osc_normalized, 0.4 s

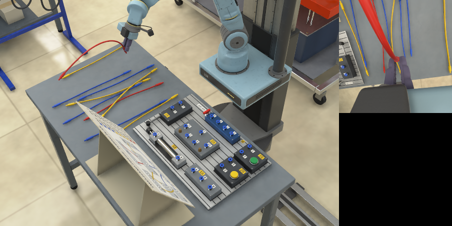R 522 -186 200, 45 -1 -89, -1 -100 1, 9. Base. Camera 1206 1144 1398, -37 -56 -74, -80 60 -5

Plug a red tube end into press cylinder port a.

[0.010, 0.317, 0.052, 0.001, -0.303, 0.011, 1.00, 0.000, 0.000, 0.000]
